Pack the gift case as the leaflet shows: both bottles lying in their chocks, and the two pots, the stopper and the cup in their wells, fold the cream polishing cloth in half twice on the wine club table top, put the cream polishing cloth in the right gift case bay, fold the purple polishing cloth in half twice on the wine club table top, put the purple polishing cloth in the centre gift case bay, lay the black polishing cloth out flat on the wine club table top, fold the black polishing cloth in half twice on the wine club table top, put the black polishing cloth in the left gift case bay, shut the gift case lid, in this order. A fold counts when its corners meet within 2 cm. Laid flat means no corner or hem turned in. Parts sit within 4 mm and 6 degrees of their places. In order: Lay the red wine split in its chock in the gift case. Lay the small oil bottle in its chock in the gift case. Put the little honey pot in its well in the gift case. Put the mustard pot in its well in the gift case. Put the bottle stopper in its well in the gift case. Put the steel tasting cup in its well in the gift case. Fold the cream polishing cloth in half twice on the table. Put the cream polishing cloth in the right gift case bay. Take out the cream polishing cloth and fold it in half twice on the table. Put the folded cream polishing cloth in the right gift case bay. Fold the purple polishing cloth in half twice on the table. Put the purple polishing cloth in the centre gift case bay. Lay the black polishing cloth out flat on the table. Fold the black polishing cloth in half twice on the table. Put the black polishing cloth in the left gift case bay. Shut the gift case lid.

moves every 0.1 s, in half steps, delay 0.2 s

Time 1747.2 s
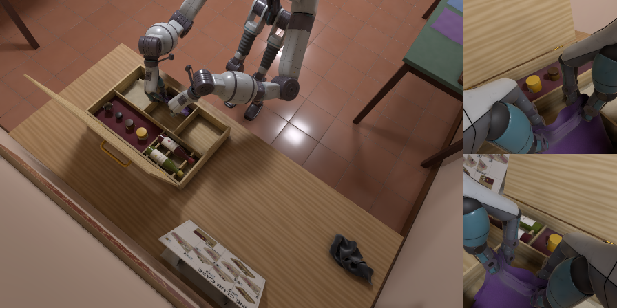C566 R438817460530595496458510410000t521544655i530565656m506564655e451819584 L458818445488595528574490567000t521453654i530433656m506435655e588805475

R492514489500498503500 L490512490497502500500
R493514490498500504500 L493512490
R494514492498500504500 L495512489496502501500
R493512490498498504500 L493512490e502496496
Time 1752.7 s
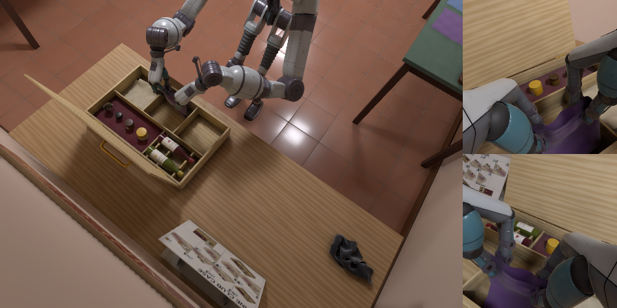C566 R444811467529595487453502412000t521544655i530565656m506564655e454823590 L463811452479595524571498570000t521453654i530433656m506435655e595808476

R510492515497502500500 L513490515
R509494513499502498500 L510492515501498502500
R508496511500502497500 L509494513
R509496513500502497500 L509496513e512498499
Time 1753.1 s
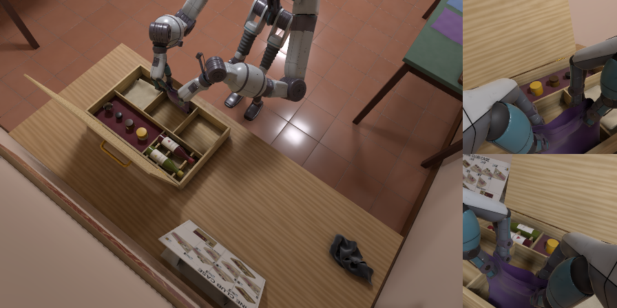C566 R446809470529595484452500412000t521544655i530565656m506564655e455825593 L466808455476594523570500572000t521453654i530433656m506435655e599810477

R508496511499502498500 L508496511501498502500
R507498510 L506498508
R506500508 L505498507
hold
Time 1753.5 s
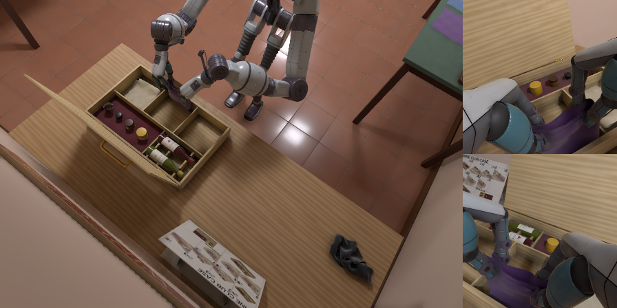C566 R448808472530594483451500413000t521544655i530565656m506564655e456826595 L467808458475594524569500573000t521453654i530433656m506435655e601810478

L500500500
hold
hold
hold
